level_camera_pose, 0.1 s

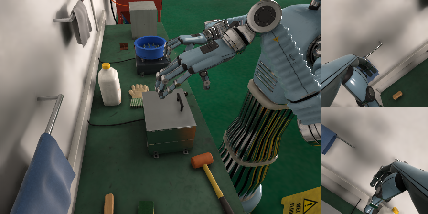R 73 446 815, -33 93 -17, -92 -36 -17, 58, tips 16 50 128, 25 125 127, 6 126 127, -11 126 122, -27 129 106. L 67 334 449, 0 100 0, 99 0 15, 108, tips 16 -23 126, 25 -155 127, 6 -155 127, -11 -156 122, -28 -156 103. Camera 887, 0 67 74, 100 0 0
R518611454467593483408464483058t500500500i500500500m500500500r500500500l500500500 L517583362500600500599500515108t500500500i500500500m500500500r500500500l500500500

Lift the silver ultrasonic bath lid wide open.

R519613451465592481409462482051t500508500i500494500m500496500
